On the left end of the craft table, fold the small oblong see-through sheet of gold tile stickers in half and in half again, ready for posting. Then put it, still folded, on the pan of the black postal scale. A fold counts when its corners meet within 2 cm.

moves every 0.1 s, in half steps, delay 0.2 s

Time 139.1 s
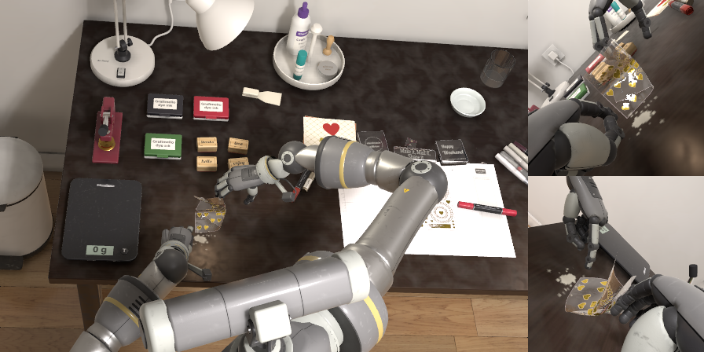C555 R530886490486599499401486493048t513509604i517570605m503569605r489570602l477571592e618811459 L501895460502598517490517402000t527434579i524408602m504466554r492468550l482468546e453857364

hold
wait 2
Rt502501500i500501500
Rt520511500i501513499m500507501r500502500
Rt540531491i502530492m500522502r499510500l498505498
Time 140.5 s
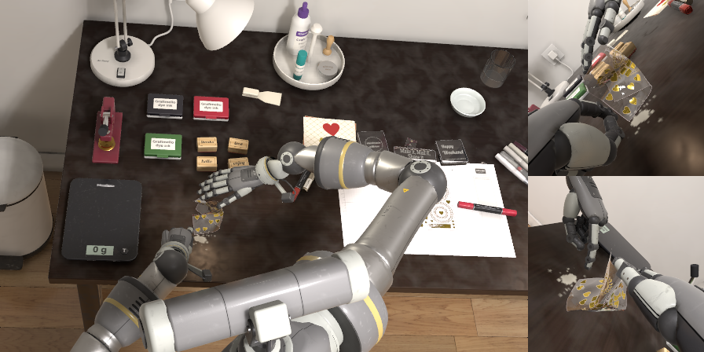C555 R530886490486599499401486493024t553584563i522619583m503623590r486620584l467600575e618811459 L501895460502598517490517402000t527434579i524408602m504466554r492468550l482468546e453857364

Rt479486511i501480513m501429456r506419466l513433486
Rt482490507m500468455r504451451l512447465
Rt489496501i500493504l509479462
Rt497497501i500496502m500500493r500500488
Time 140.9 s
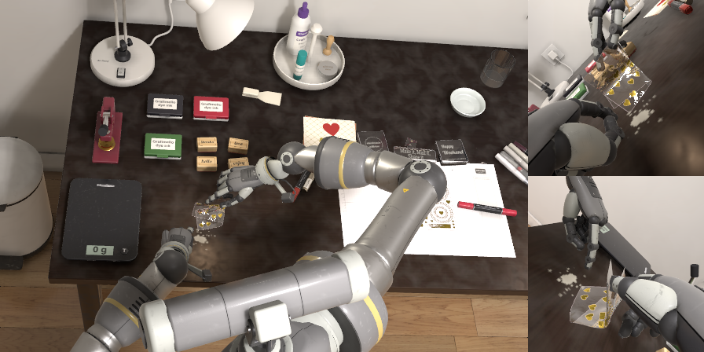C555 R530886490486599499401486493000t534571578i524598599m504534570r491534574l476539576e618811459 L501895460502598517490517402000t527434579i524408602m504466554r492468550l482468546e453857364

Rt500497500i500498501m500500495r500500495
Rt500497501m500501496r500501496l500500497
hold
Rt500499500l500500499
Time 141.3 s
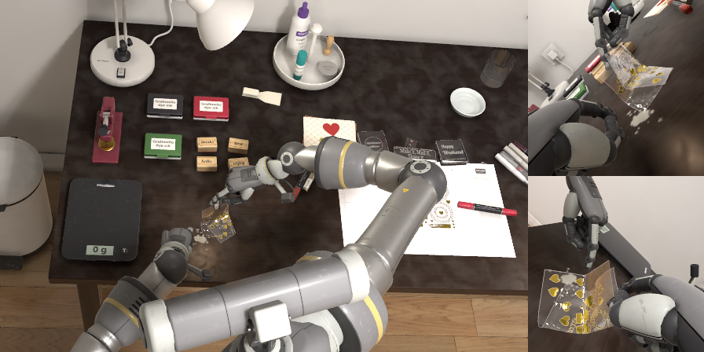C555 R530886490486599499401486493000t528567579i524593602m504533555r492531551l482531547e618811459 L501895460502598517490517402000t527434579i524408602m504466554r492468550l482468546e453857364

hold
hold
L504500499
Rt499500500 L524506496
L543512495
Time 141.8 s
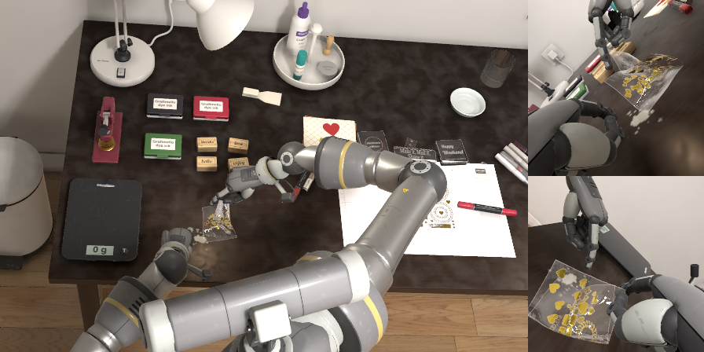C555 R530886490486599499401486493000t528565579i524593602m504534554r492532549l482531545e618811459 L501895460502598517490517402000t527434579i524408602m504466554r492468550l482468546e453857364

L545514497
L535516498
L521518499
L510520499
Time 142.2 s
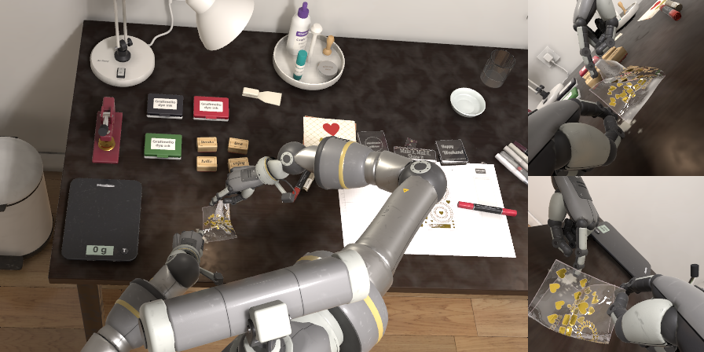C555 R530886490486599499401486493000t527565579i524593602m504534554r492532549l482531545e618811459 L510897459502598517490517402000t527434579i524408602m504466554r492468550l482468546e459861365

R503492501 L504516501
R504482501 L500512500
R508468504499496498500
R510456505499492496500
